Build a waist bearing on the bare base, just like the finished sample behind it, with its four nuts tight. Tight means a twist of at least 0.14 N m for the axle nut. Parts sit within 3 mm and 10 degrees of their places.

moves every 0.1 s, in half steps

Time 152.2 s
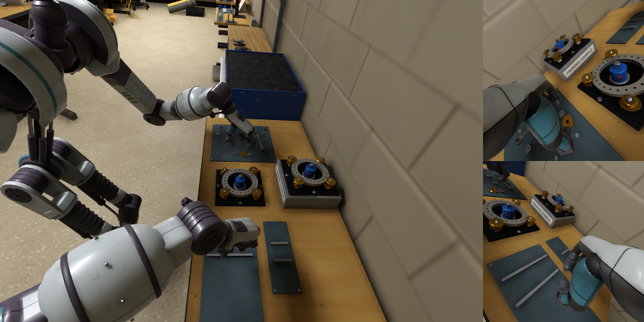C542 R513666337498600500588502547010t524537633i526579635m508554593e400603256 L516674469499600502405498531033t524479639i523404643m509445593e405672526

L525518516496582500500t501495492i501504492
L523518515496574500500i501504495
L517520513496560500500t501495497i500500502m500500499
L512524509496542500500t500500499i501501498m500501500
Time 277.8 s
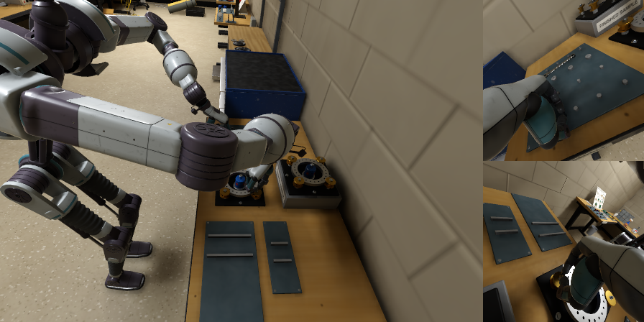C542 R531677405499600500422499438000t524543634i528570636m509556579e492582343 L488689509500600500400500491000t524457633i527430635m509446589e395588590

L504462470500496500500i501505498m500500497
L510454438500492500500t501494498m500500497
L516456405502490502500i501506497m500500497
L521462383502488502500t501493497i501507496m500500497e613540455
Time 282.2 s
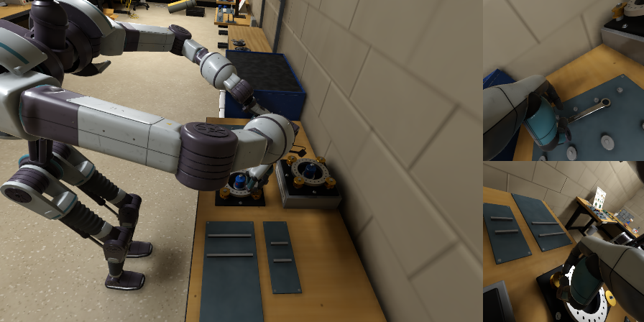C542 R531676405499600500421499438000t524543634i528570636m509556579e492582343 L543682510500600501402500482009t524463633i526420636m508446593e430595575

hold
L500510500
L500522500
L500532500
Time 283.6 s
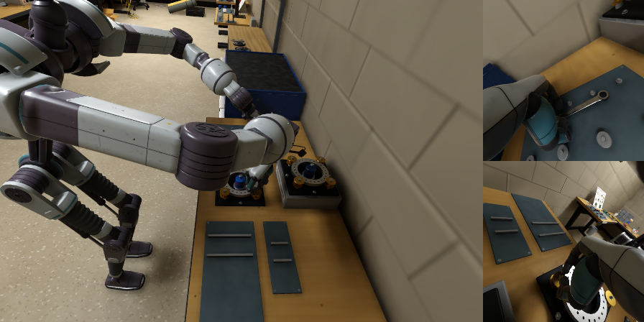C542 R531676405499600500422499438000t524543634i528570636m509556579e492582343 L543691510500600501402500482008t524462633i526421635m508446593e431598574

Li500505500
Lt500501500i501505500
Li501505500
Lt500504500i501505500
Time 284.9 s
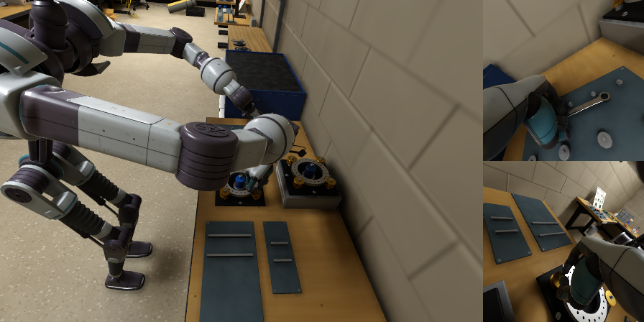C542 R532676405499600500422499438000t524543634i528570636m509556579e492582343 L543689510500600501402500482000t524459634i528431636m508446589e431598574

L500478500
L498476500500500502500
L498478500
L500482500t501494497i500505497m500500498
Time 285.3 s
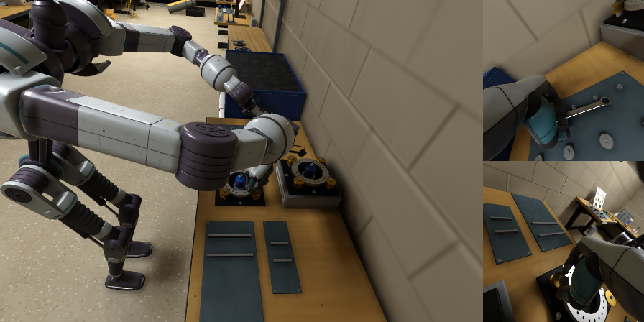C542 R531676405499600500421499438000t524543634i528570636m509556579e492582343 L543684510500600501402500482000t523459634i528432636m508446589e430596575

hold
Lt502492497i501506497
hold
Lt502491496i501507497m500500498
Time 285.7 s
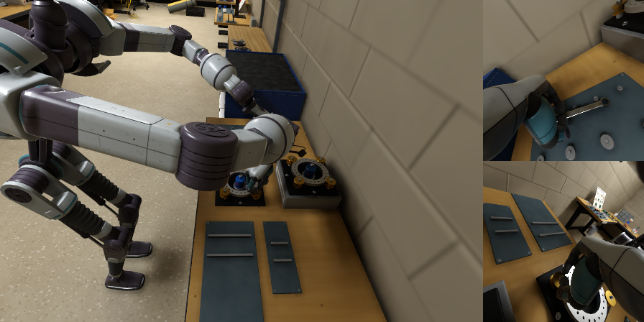C542 R531677405499600500421499438000t524543634i528570636m509556579e492582343 L543683510499600501402499482000t523459634i528432635m508446587e430595575

L500496500t502490495
L500492500i501508496
L500486500t502489495
L500482500i502509495
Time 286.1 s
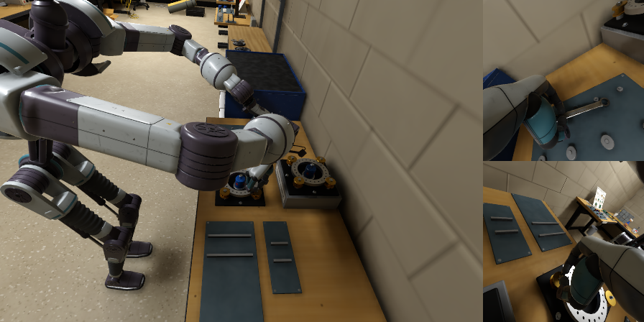C542 R531676405499600500422499438000t524543634i528570636m509556579e492582343 L543682510499600501402500482000t523459634i527432635m508446586e430595575

L500478500t503488494
L500478500
L500478500t502487493i501509495
L500480500
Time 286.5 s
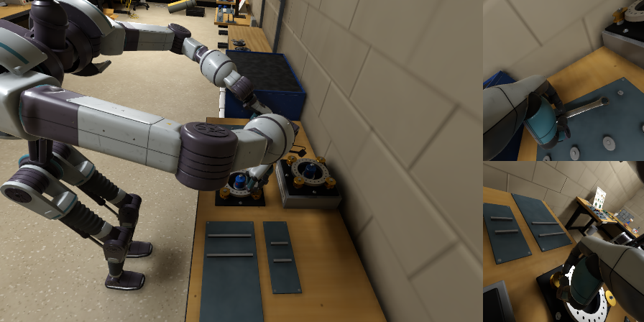C542 R531676405499600500421499438000t524543634i528570636m509556579e492582343 L543677510500600501402500481000t524459635i528433635m508446585e430593576

L498486500t503485492i502510495m500500499e500488502
hold
L500498500
Lt503484491i502511495m500499499
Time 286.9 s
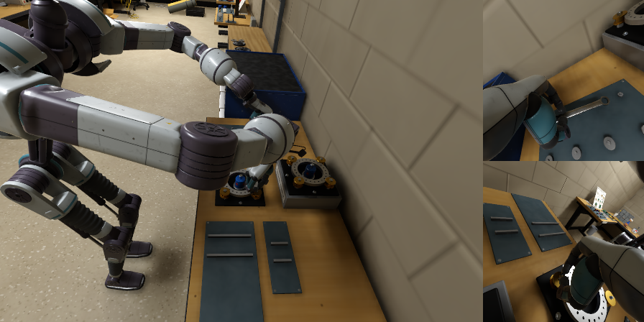C542 R531676405499600500422499438000t524543634i528570636m509556579e492582343 L542676510499600501402500482000t524459635i528433635m508446585e429592576

hold
Lt503482490i502512494m500500499
L500498498
L496492496t502481489i500513492m501500499
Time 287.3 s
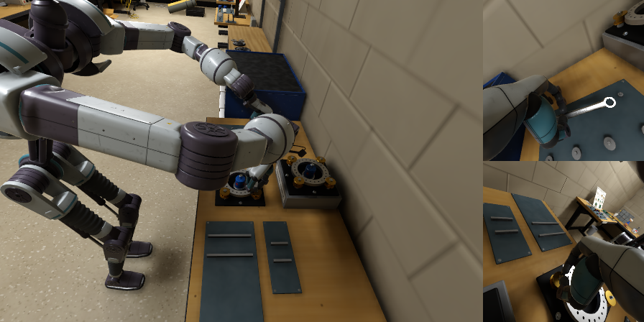C542 R531676405499600500422499438000t524543634i528570636m509556579e492582343 L543676510499600501402499482000t525451631i533438633m508445584e430592576

L491486489500498500500t501487495i498511494m501500498
L479482477500494500500
L464482458498492500500t503487494i502513493m500500498
L449484441498488500500t503485493
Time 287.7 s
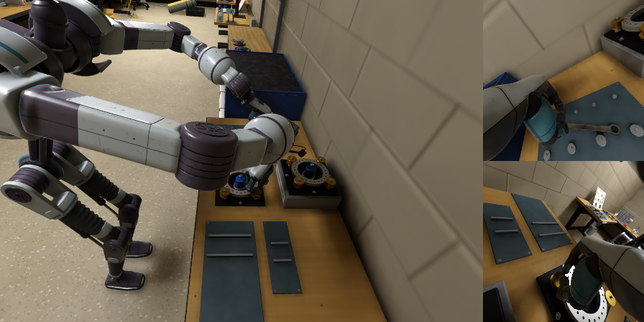C542 R532676405499600500421499438000t524543634i528570636m509556579e492582343 L539672505500600500402500478000t523450631i528437634m509445582e429592576

L446486439500488500500t504485492i503514491m500499499
L464492460500492500500t504484492m500499499
L487500485t504486492i503513491m500499497e506496496
L500502500t503490495i502509494m500500497
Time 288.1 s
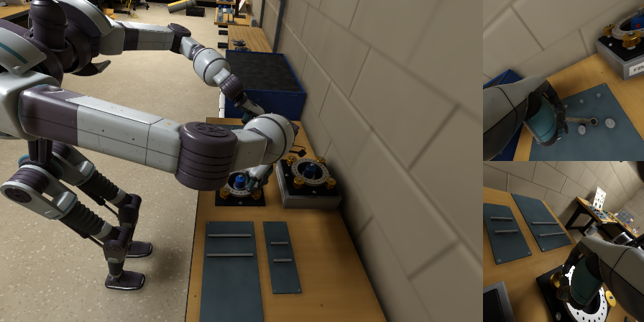C542 R531676405499600500421499438000t524543634i528570636m509556579e492582343 L531670497501600499404500472000t523450632i528437634m509444580e430593575

Lt502495497i502505496m500499497
Lt501499499i501500499m500499497
L500500500t501503501i500497501
Li500497501m500500501
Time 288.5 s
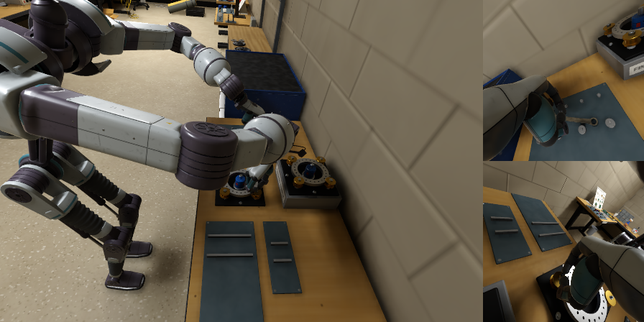C542 R531677405499600500422499438000t524543634i528570636m509556579e492582343 L531670497500600499404500472000t523451632i529435634m509443576e430592575

L504506502500508500500t501505501i500495501m500502505
L508512506500518500500t500509501i499489501m500501507
L515526515500536500500t500512501i498486501m499501509
L523538519500552500500m499502510
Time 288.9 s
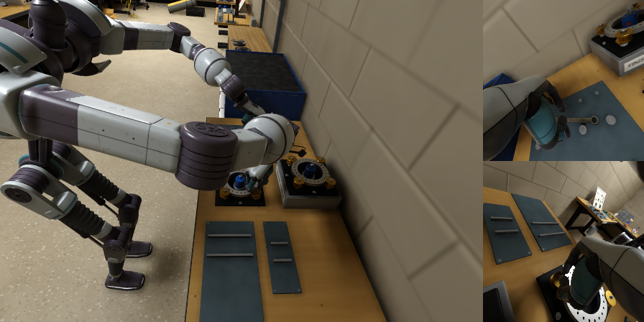C542 R531676405499600500421499438000t524543634i528570636m509556579e492582343 L533673498500600500401500485005t524460633i528425636m509445583e429592576

L525544522500556500500t500505500i498494500m500501510e487492509
L523540519500550498500t500501500e496490504
L515532513500534498500i499500499m500499503
L508524506498518500500t500499500
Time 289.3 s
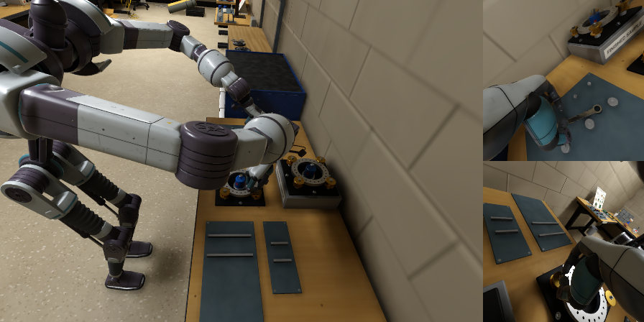C542 R532676405499600500421499438000t524543634i528570636m509556579e492582344 L537681502500600501402499519011t524464633i526419636m509446593e428591577

L502514502498506500500
Li500501500
R500500500 Lt501499500
Li500501500
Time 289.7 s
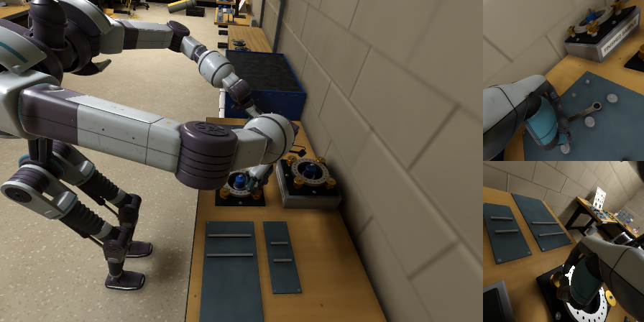C542 R531677405499600500422499438000t524543634i528570636m509556579e492582344 L537683502500600501402499522010t524464633i526420635m508446593e428591577

L500502500
L500508500
L498516500
L498522500
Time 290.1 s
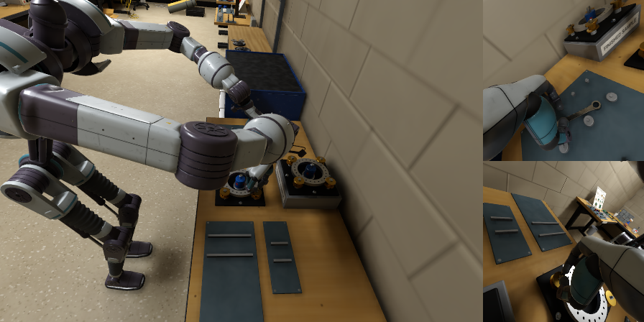C542 R531677405499600500421499438000t524543634i528570636m509556579e492582344 L537685502500600501402500522010t524463633i526420635m508446593e428592577

L500526500
L500526500
L500522500
L500514500
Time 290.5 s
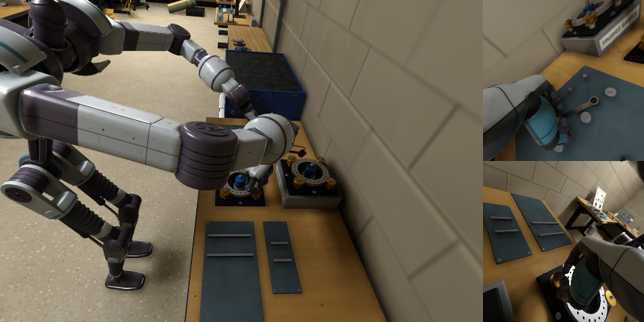C542 R531677405499600500422499438000t524543634i528570636m509556579e492582344 L537690502500600501402499522010t524463633i526420635m508446593e428594576

L500508500
L500504500
L500502500
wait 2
Li500501500
Lt499496500i500505500
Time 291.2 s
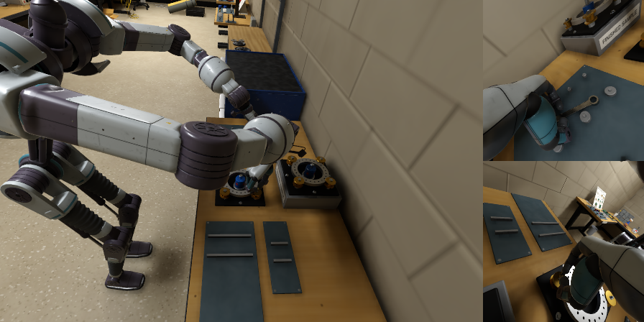C542 R531677405499600500421499438000t524543634i528570636m509556579e492582344 L537691502500600501402500522009t524463633i526421635m508446593e428595576

Lt500496500
Li501505500
Lt500497500i500505500
Li501505500
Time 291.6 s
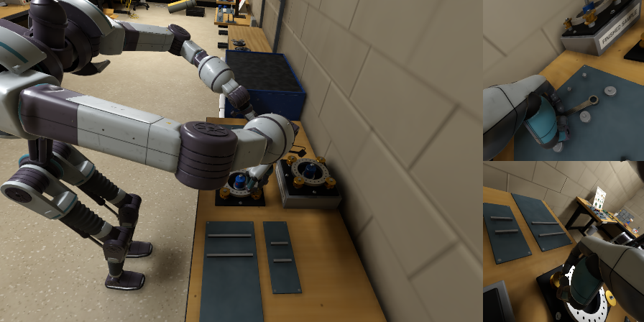C542 R531677405499600500422499438000t524543634i528570636m509556579e492582344 L537691502500600501402500522002t524459633i527427635m508446593e428595576

Lt500497500i501505500
Lt500502500i501505500
Lt500501500i500501500
Lt500497498i500502498m500500499
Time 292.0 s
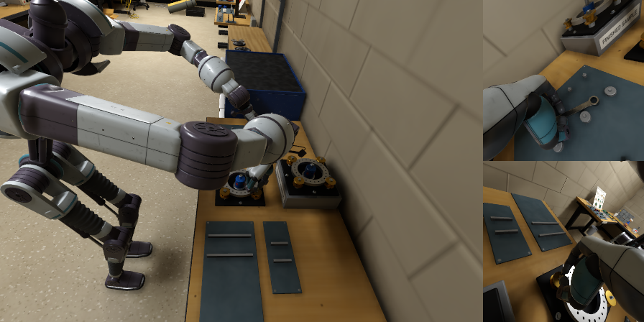C542 R531677405499600500421499438000t524543634i528570636m509556579e492582344 L537691502500600501402500522001t524459633i528431636m508446593e428595576

Lm500500497
Lt500495498i500503498m500501496
Lt501496499m500500496
L500498500m500500497
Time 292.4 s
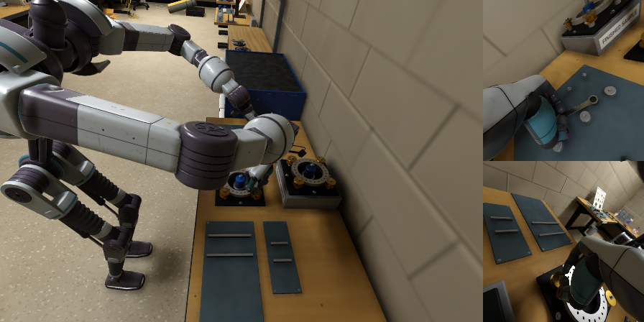C542 R531677405499600500422499438000t524543634i528570636m509556579e492582344 L537691502500600501402500522000t524458633i527430635m508446588e428595576

L500494500m500500498
L500488500m500500498
L500482500
L500480500t501495498i501504498m500500498
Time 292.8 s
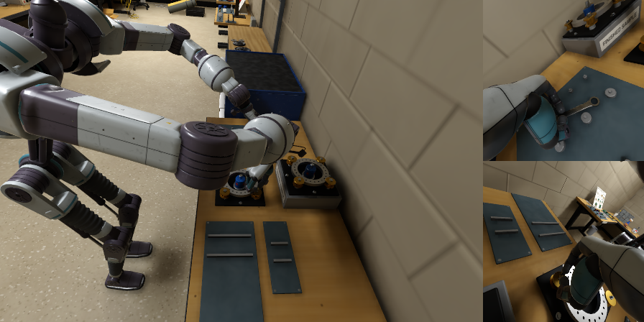C542 R531677405499600500422499438000t524543634i528570636m509556579e492582344 L537688502500600501402499522000t524458633i527431635m509446586e428594576

L500478500
L502478500t501494497i501505498m500500498
L502480500
L500488500t501492497i501506498m500499497
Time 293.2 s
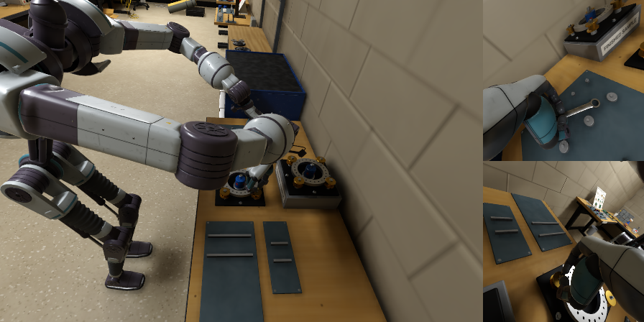C542 R531677405499600500421499438000t524543634i528570636m509556579e492582344 L537684502500600501402500522000t524458633i528431635m509446584e427593577

hold
Lt501491496i501507497m500499497
Lt501490495i501508496m500500497
L500498500
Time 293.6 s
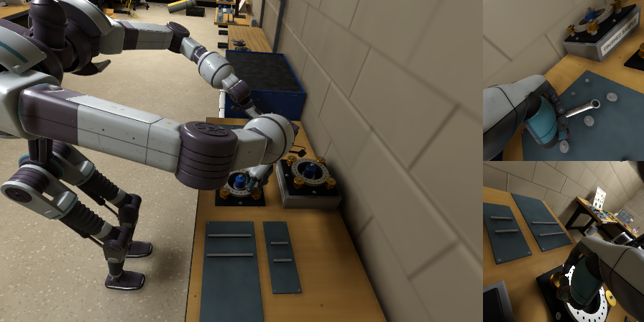C542 R531677405499600500422499438000t524543634i528570636m509556579e492582344 L537684502500600501402500522000t524458634i527432635m509445580e427593577

L500492500e502490502
L498484498
L485476491500496500500
L467474480500492500500
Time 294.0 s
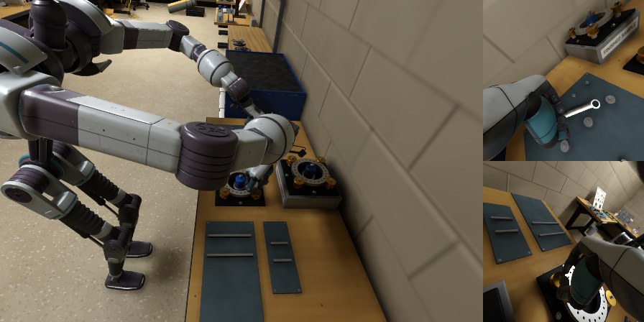C542 R532677405499600500421499438000t524543634i528570636m509556579e492582343 L535680501500600500402500520000t524458634i528433634m509445580e427591578

L448480467500486500500
L433486456500484500500t502489494i501506498m500499499
L425492449500482500500e488508505
L423496449500480502500e492510502
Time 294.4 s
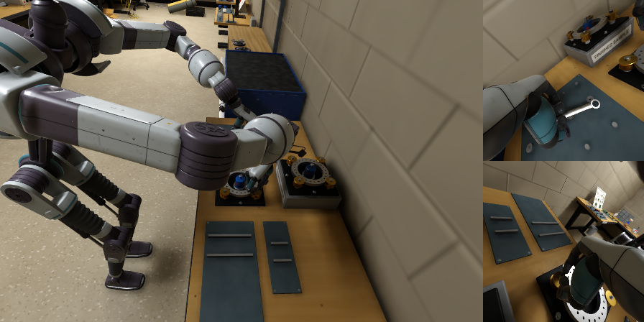C542 R531677405499600500421499438000t524543634i528570636m509556579e492582343 L522678492500600500400500508000t524458634i528433635m509444579e423592580

L423498449500480502500e498514498
L423500449500480502500e502518494
L421504449500480502500e507524490
L425502449500480500500e511526487
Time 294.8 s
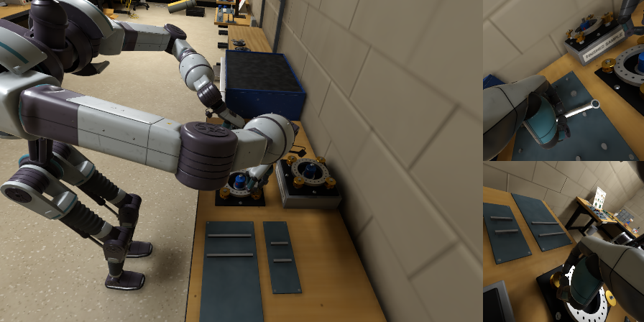C542 R532676405499600500421499438000t524543634i528570636m509556579e492582343 L506677481500600499400500493000t524458634i528433635m509444579e422596579

L431508454502482500500e515526485
L442510460502486502500
L460512472500490502500
L473514482500494502500
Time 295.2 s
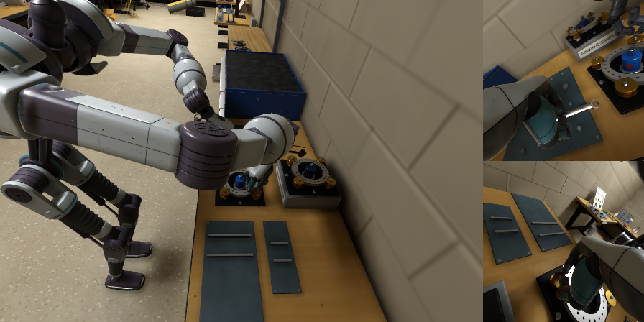C542 R531677405499600500422499438000t524543634i528570636m509556579e491582344 L495680474500600499401500484000t524458634i528433635m509444579e425601576

L487508491
hold
hold
hold
L496502494500498500500
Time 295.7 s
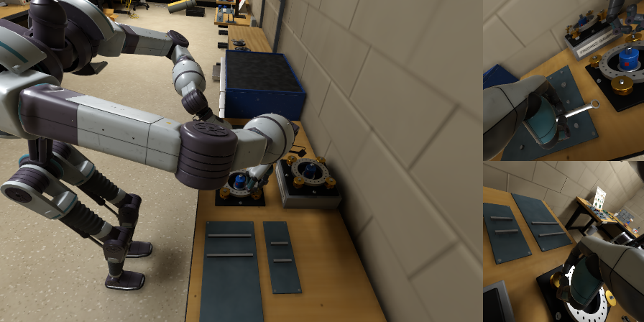C542 R531677405499600500422499438000t524543634i528570636m509556579e491582344 L494680474500600499401500483000t524458634i528433635m509444579e425602575

L491502485500496500500
L480504473500494502500
L472506462500492502500
L469508454498490502500e532530470
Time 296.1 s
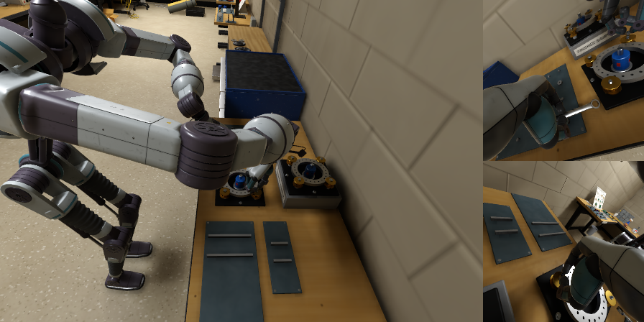C542 R531677405499600500422499438000t524543634i528570636m509556579e492582344 L489681467499600499402499478000t524458634i528433635m509444579e428606572

L471506454498488500500e534528468
L478504465i501505499
L485502479500496502500
L492502492500498502500
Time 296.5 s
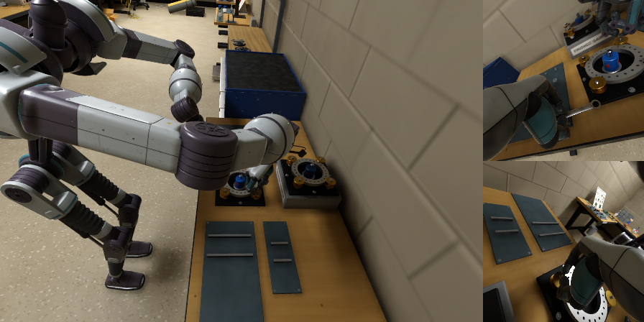C542 R531677405499600500421499438000t524543634i528570636m509556579e492582344 L485682461499600497404498473000t524458634i528432636m509444579e433610567

Lt502488493
hold
hold
L500500492500498498500
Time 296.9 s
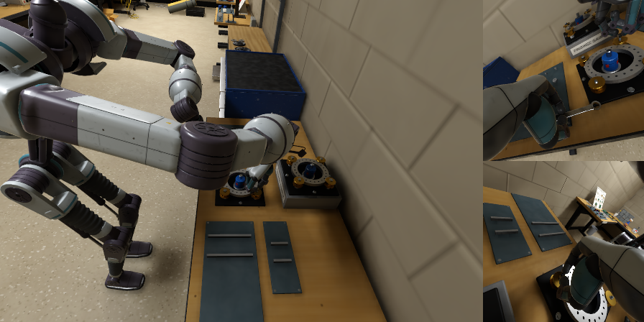C542 R531677405499600500422499438000t524543634i528570636m509556579e492582344 L485682461499600497404498473000t524457633i528431637m509444579e434611567

L499500484
L496498468500494496500i501509495
L495498454500488494500
L492500437500482494500t502492497i501508495e552548431
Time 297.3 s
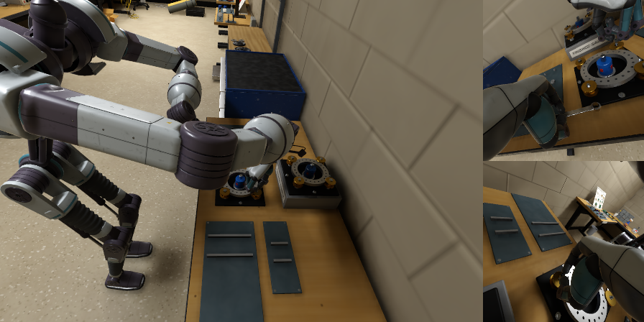C542 R531677405499600500422499438000t524543634i528570636m509556579e492582344 L485682453502600497406501467000t523456632i527430638m509444579e438616561

L490502431500478494500e557554417
L488502427500472496500e556562403
L488502427500468498500t503493497m500501501e548566397
L492502439500468498500e540552408
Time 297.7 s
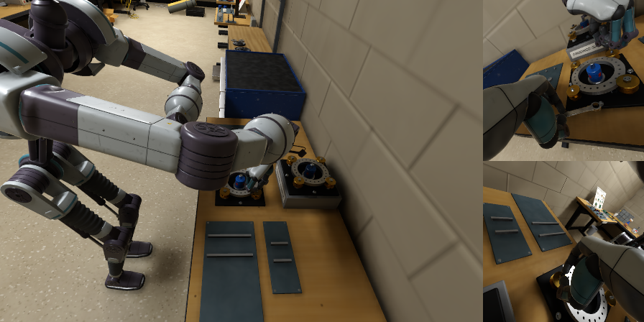C542 R532677405499600500422499438000t524543634i528570636m509556579e492582343 L483682439506600497414503449000t523455632i527430638m509444579e448628543

L493504453498472498500e553508425
L494506462498476498500e580448437
L498506470498478498500e588422441
L499506478500480500500e571428448
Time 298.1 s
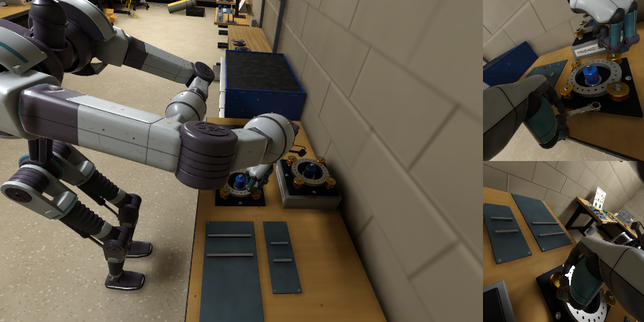C542 R532676405499600500421499438000t524543634i528570636m509556579e492582344 L482684431509600496424504435000t524456633i527430638m509445580e462622530

L499506490500486502500e540460466
Le517482487
Lt502493497i502509494
hold
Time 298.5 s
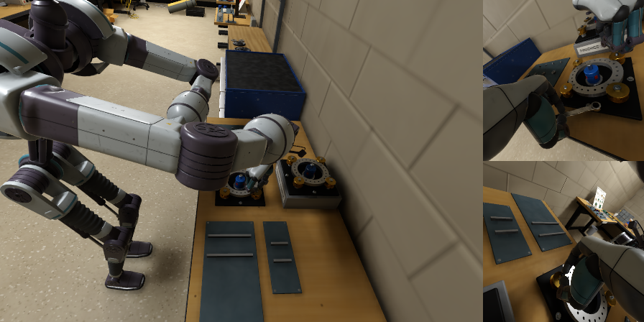C542 R531677405499600500422499438000t524543634i528570636m509556579e492582343 L482684431508600497427504431000t524456633i527430638m509445580e467617526

hold
L502502498500496500500e502496496
L502502498498490500500t502494498e507494490
L506504498496482500500i502508495m500499499e515484483
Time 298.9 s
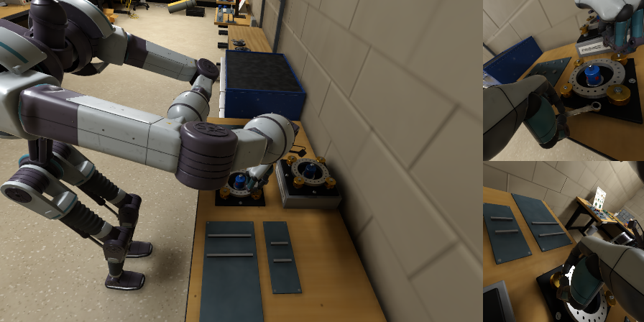C542 R531677405499600500421499438000t524543634i528570636m509556579e492582343 L482684430508600496431503428000t524456633i527430637m509445580e468616525

L506506498496476500500t502495498e522478475
L510502495498472498500e530468466
L511500489498472498500i501507495e532466460
L513502487500472500500t501495498e531468458
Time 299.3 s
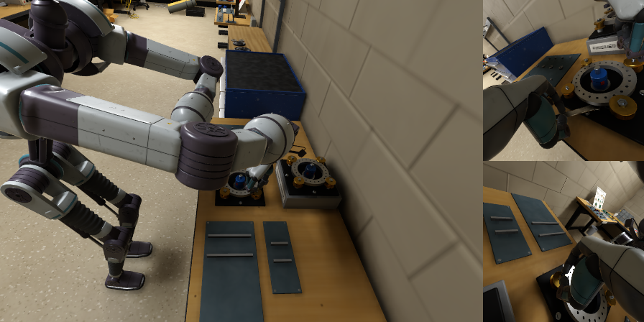C542 R531677405499600500422499438000t524543634i528570636m509556579e492582343 L484685429511599496446502416000t524456633i528430637m509444579e473611519

L513500485500472500500e527472456
L513500481498474498500e523480457
L513502477498478498500e518488459
L513502479500484498500e514494467
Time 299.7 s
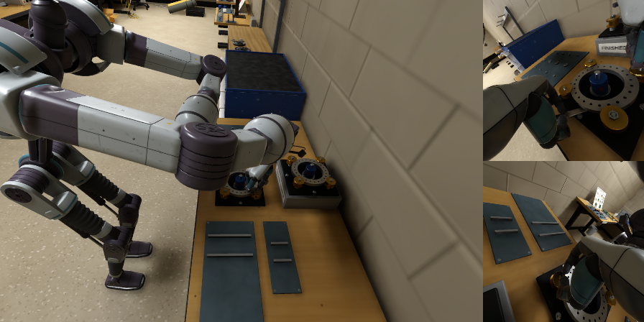C542 R531677405499600500422499438000t524543634i528570636m509556579e492582343 L487686425513599497461502408000t524457634i528431636m509444579e478607510

L511498483500492500500e507496476
L505500490e503500488
L502500496e502500496
hold
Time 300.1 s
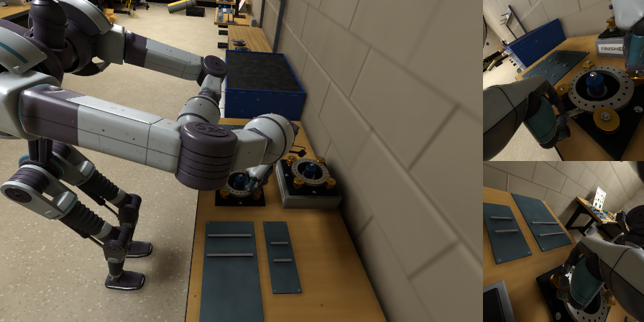C542 R531677405499600500422499438000t524543634i528570636m509556579e492582343 L488686423512599497463502407000t524457634i528431636m509444579e479606507

hold
L500500498500504498500
L498502496500508496500
L498502496502512496500
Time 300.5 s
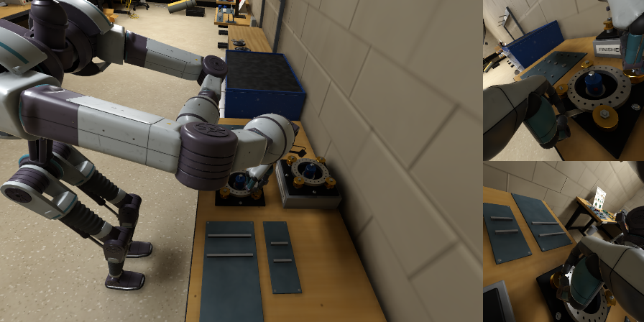C542 R531677405499600500421499438000t524543634i528570636m509556579e492582343 L488686423514599497460503408000t524457634i528431636m509444579e479606507

L496500498504514496500
L494500500504514496500
L490500503502516496500
L492500506502518496500
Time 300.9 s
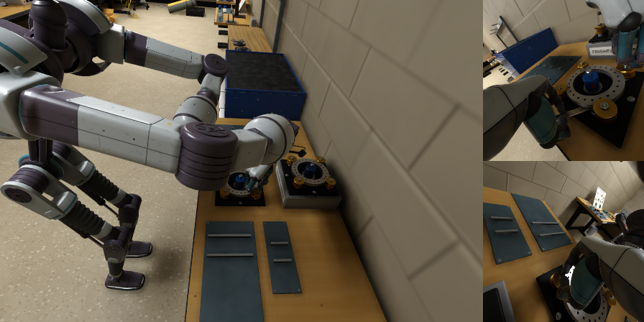C542 R531677405499600500422499438000t524543634i528570636m509556579e492582343 L487686423516599497450506414000t524457634i528431636m509444579e480604506

L494500506502518498500e504478504
L494500506502518498500
L494500508502518500500
L494500508500516500500
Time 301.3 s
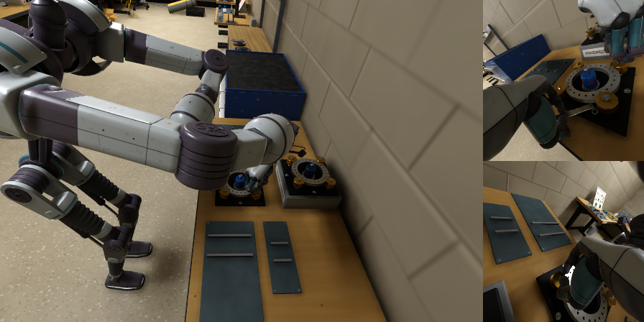C542 R531677405499600500422499438000t524543634i528570636m509556579e492582344 L485686424517599497439508421000t524457634i528431635m509444579e481600508

L498498506500512500500
L498498504500508500500
hold
Li501505498
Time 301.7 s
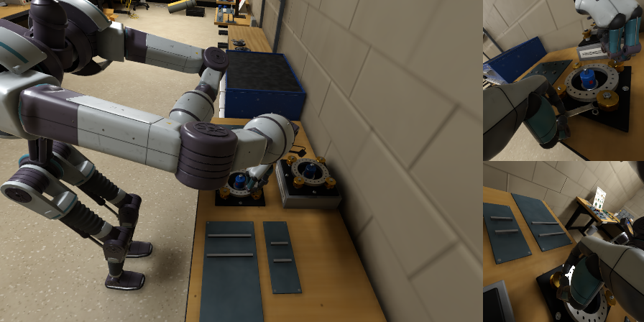C542 R531677405499600500422499438000t524543634i528570636m509556579e492582343 L485686425517598496436508424000t524458634i528431635m509444579e480599510

hold
hold
L500502498500504498500
L498502498500508496500
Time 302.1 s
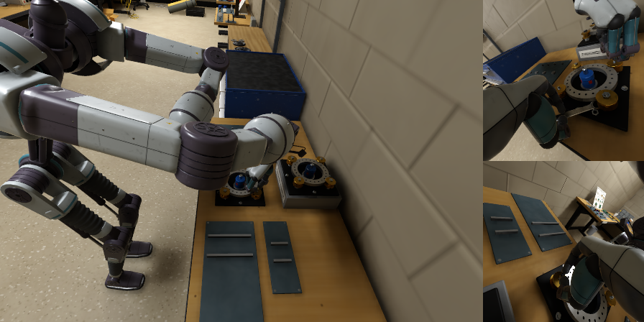C542 R531677405499600500422499438000t524543634i528570636m509556579e492582343 L485686425518598496434509425000t525457634i528431636m509444579e480598510

L498500500500510498500
L496498500500510498500e504486500
L496500502500508500500
L494500502500508500500
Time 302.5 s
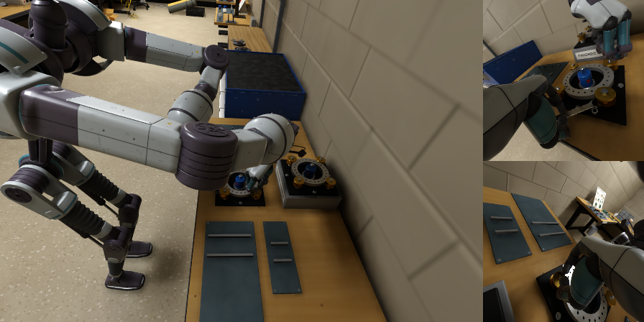C542 R531677405499600500422499438000t524543634i528570636m509556579e492582343 L485686425518598495430509429000t525458634i528431636m509444579e481596510

hold
hold
hold
hold
L500500504502500500500
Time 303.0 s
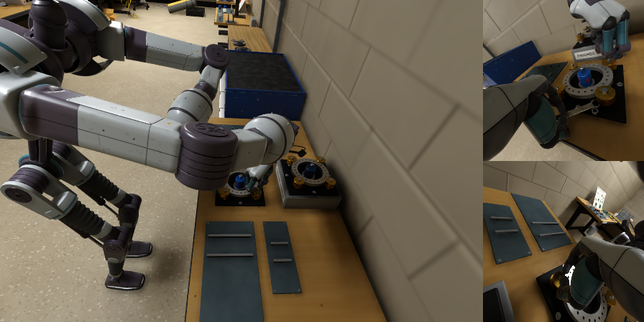C542 R531677405499600500421499438000t524543634i528570636m509556579e492582343 L484686425518598494429509430000t525458634i528431636m509444579e481596511

L499498510
L501494518504502502500
L498490526504506504500
L494486534504514504500e494466534
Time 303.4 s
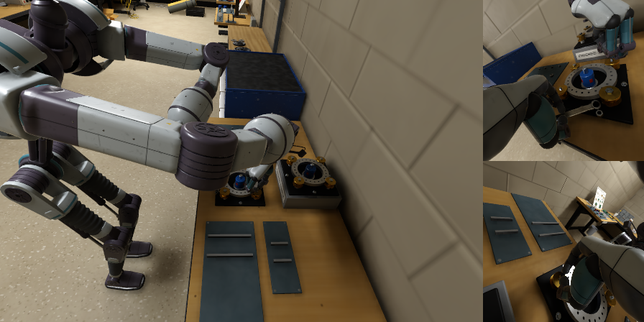C542 R531677405499600500421499438000t524543634i528570636m509556579e492582343 L484685428517599496427510432000t525457634i528431636m509444579e480594513

L490482541504522502500e491452546
L495480556504532502500e482436567
L500480566502538504500e471426590
L507480579502538506500e455418612
